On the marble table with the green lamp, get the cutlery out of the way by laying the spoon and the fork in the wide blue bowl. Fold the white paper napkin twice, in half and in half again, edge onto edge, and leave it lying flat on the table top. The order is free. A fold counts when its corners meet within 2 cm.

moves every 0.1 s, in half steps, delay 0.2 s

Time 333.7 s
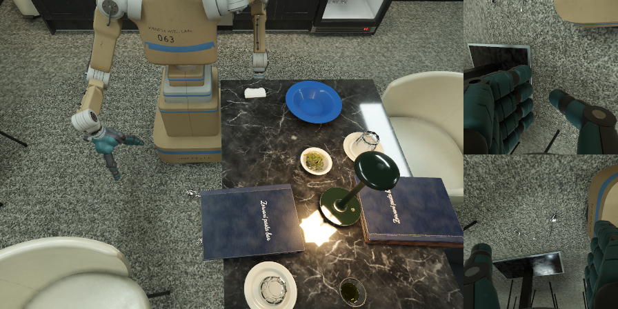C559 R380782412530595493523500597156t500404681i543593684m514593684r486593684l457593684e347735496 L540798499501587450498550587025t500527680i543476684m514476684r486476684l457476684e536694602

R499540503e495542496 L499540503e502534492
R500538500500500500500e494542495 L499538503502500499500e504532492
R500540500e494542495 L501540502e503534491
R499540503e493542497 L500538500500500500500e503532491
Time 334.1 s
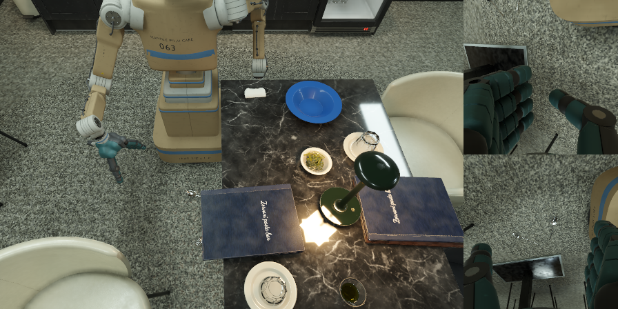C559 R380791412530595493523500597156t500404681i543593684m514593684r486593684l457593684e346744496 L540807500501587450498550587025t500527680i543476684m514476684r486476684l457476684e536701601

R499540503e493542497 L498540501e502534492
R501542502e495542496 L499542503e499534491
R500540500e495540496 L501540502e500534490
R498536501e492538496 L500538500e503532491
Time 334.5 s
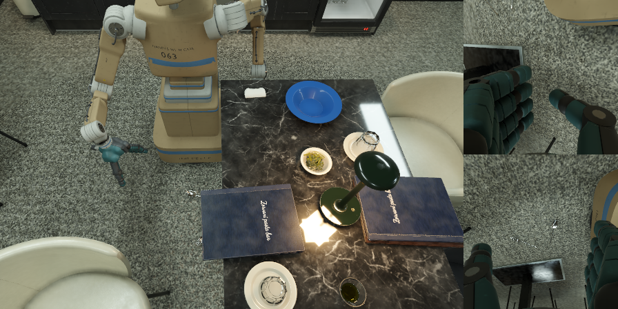C559 R380800413529595493523500597156t500404681i543593684m514593684r486593684l457593684e344753496 L540816500501587451498549587025t500527680i543476684m514476684r486476684l457476684e536708599

R498536501e491538494 L498536501e503530491
R501538502e492540496 L499538503e503530491
R501540502e492542496 L501540502e502532489
R501542502e492542496 L500542500e502534489
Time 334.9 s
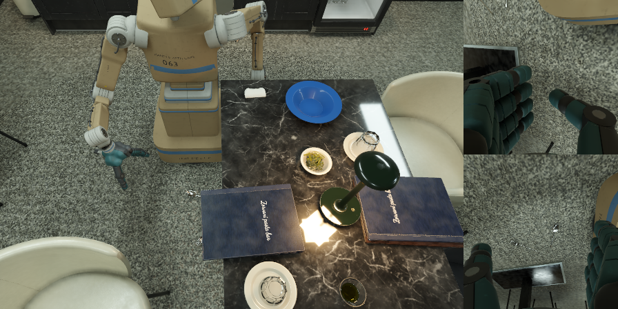C559 R380809412529595493523500597156t500404681i543593684m514593684r486593684l457593684e342762495 L540825500501587451498549587025t500527680i543476684m514476684r486476684l457476684e536715597

R500540500e491540494 L500540500e502532489
R498538501e489538495 L500538500e502530489
R499538503e489538495 L499538503e502532489
R501540502e491540494 L499540503e502532489
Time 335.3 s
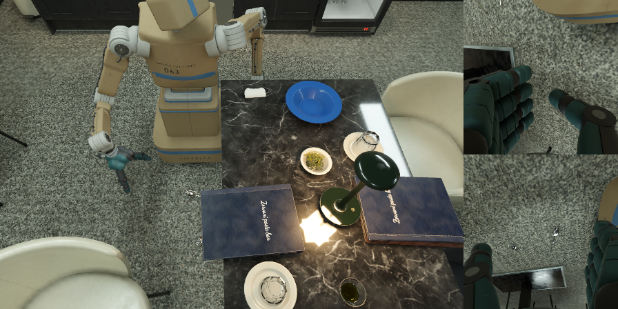C559 R380819412529595493523500597156t500404681i543593684m514593684r486593684l457593684e340771495 L540835500501587451498549587025t500527680i543476684m514476684r486476684l457476684e536722595

R500540500e491540494 L500542500e501534487
R500538500e488536494 L500538500e501532487
R500536500e488536494 L500538500e501530487
R500536500e488536494 L499538498e501532487
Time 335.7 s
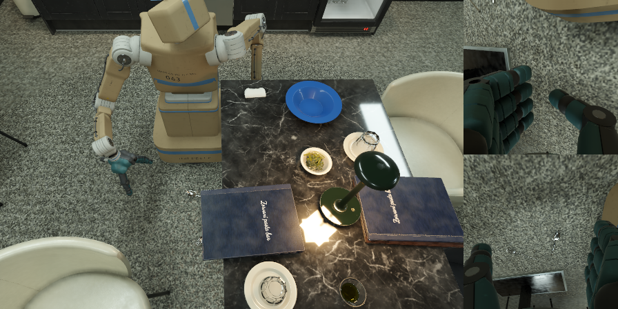C559 R380828413529595493523500597156t500404681i543593684m514593684r486593684l457593684e337780494 L540844500501587451498549587025t500527680i543476684m514476684r486476684l457476684e536728593

R500534500e485534493 L499536498e504530488
R500526500e482530491 L500528500e506522488
R500518500e483524490 L502522499e508516490
R502510499e491516494 L502514499e503512493
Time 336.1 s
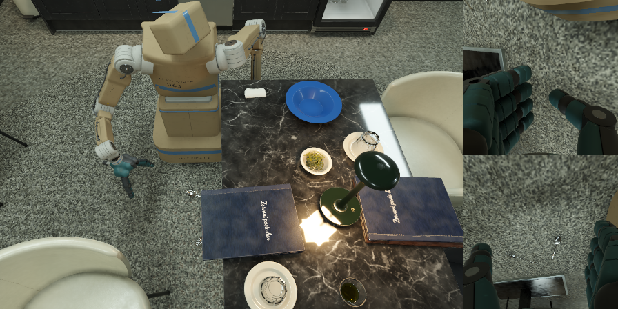C559 R380836412529595493523500597156t500404681i543593684m514593684r486593684l457593684e334787493 L540852499501587451498549587025t500527680i543476684m514476684r486476684l457476684e537734590

R499504498e498508497 L499506498497500499500e501508497
R500500500497500499500
hold
R498498501500500500500
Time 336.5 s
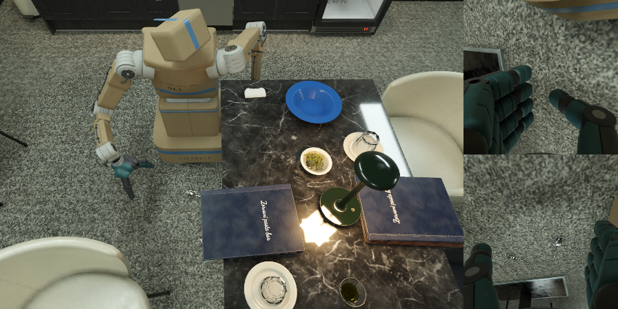C559 R380838412529595493523500597156t500404681i543593684m514593684r486593684l457593684e331790492 L540855499501586450498550586025t500527680i543476684m514476684r486476684l457476684e537737589

L501500502
hold
L500500490503500501500
L497502475506502501500
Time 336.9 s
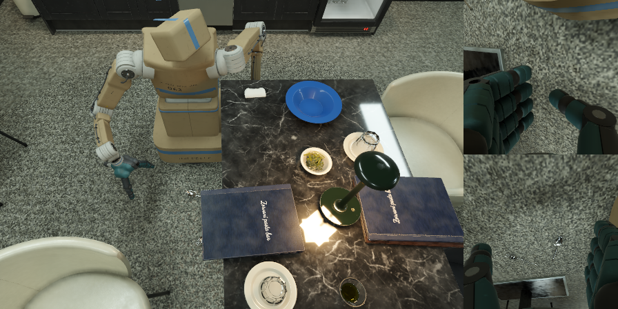C559 R380838412530595492523501597156t500404681i543593684m514593684r486593684l457593684e331790492 L540855499501586450498550586025t500527680i543476684m514476684r486476684l457476684e537737589

L495504450510504500500
L492508425514504500500
L490510408516504499500
L489510400517504500500
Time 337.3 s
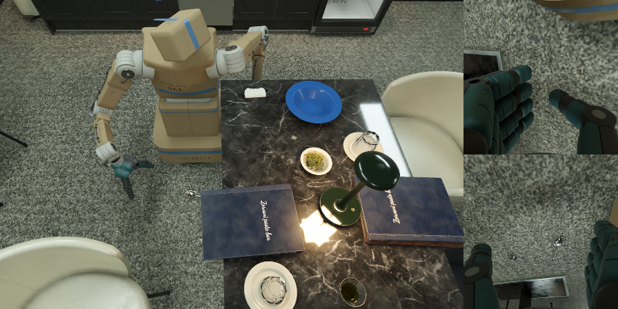C559 R380838412530595492523501597156t500404681i543593684m514593684r486593684l457593684e331790492 L539856491500589455499545589025t500527680i543476684m514476684r486476684l457476684e541741586

L489510396520506501500
L486512395520506501500
L484518399520506501500
L479526403522506500500
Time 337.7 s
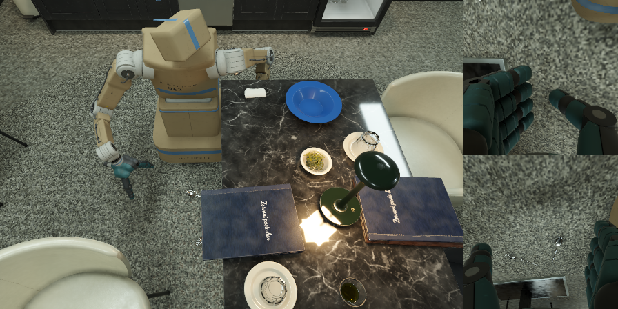C559 R380838412530595492523501597156t500404681i543593684m514593684r486593684l457593684e331790492 L536859469499595467503533594025t500527680i543476684m514476684r486476684l457476684e550763570

R501498502 L471532406519508499500
L465538410516512499500
L460546418513514498500
L455552424510514498500
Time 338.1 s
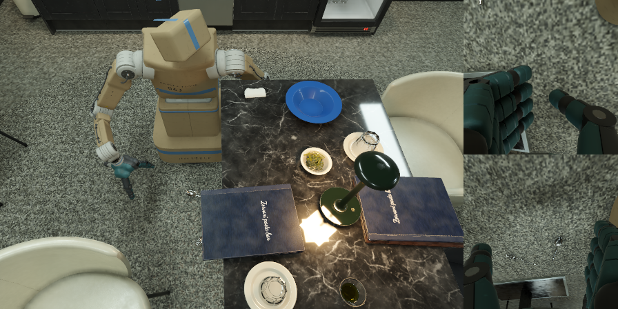C559 R380838412530595492523501597156t500404681i543593684m514593684r486593684l457593684e331790492 L531866449498598482508519598025t500527680i543476684m514476684r486476684l457476684e547788545

L452556431510514498500
L451556432510516498500
L451556432510516498500
L449556433510514498500
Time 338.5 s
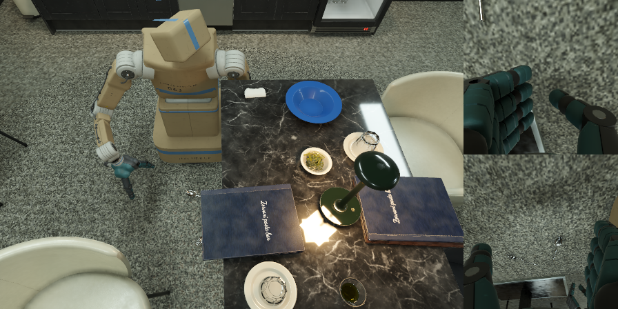C559 R380838412530595492523501597156t500404681i543593684m514593684r486593684l457593684e331790492 L521878432498600491520509598025t500527680i543476684m514476684r486476684l457476684e531803523

L445548441509512499500
L440534452506508498500
L434520465502504499500
L429510474
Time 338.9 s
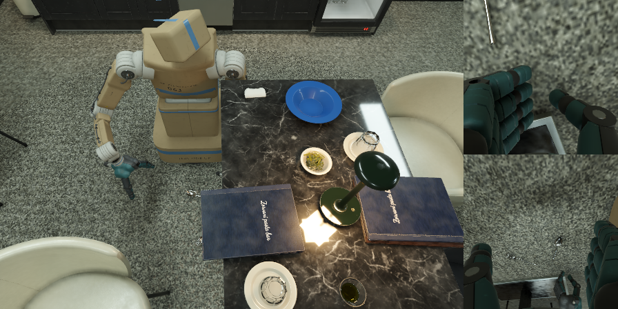C559 R380838412530595492523501597156t500404681i543593684m514593684r486593684l457593684e331790492 L509890419500600500530500596025t500527680i543476684m514476684r486476684l457476684e518808502

L426506478
L426504481
L426502481
R500496500 L426502481
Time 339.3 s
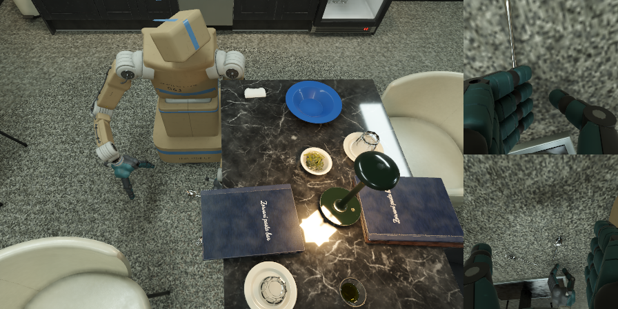C559 R380838412530595492523501597156t500404681i543593684m514593684r486593684l457593684e331790493 L493893413500600501531499595025t500527680i543476684m514476684r486476684l457476684e505809494

L437502483
L453502489
L472500495
hold
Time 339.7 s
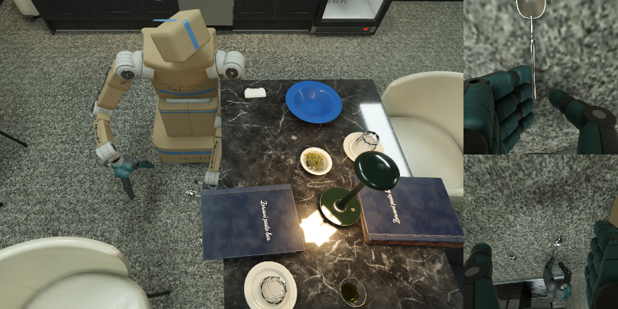C559 R380838412530595492523501597156t500404681i543593684m514593684r486593684l457593684e331790492 L479894409500600501531499595025t500527680i543476684m514476684r486476684l457476684e494807489

hold
hold
hold
L502498499
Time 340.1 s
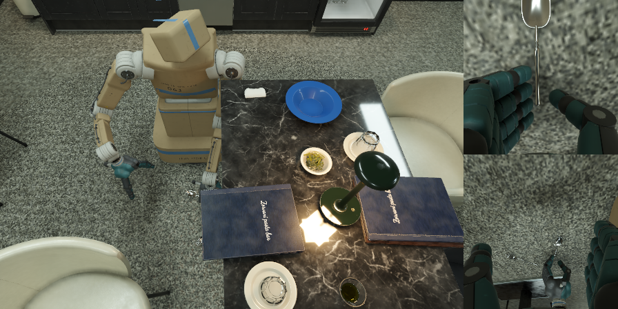C559 R380838412530595492523501597156t500404681i543593684m514593684r486593684l457593684e331790492 L476895409500600500531500595025t500527680i543476684m514476684r486476684l457476684e491807488

L501506494
L502514492
L501516494
L501516497
L501516497
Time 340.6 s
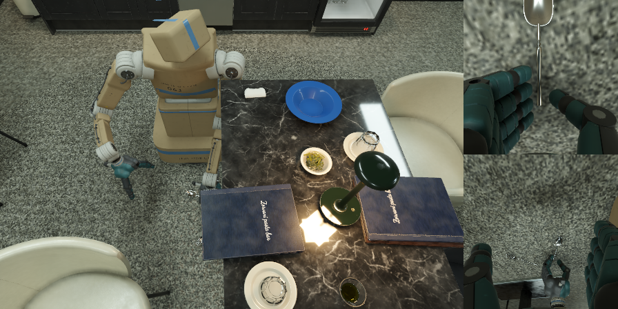C559 R380838412530595492523501597156t500404681i543593684m514593684r486593684l457593684e331790492 L477897408500600500531500595025t500527680i543476684m514476684r486476684l457476684e492807486

L500516500
hold
hold
hold
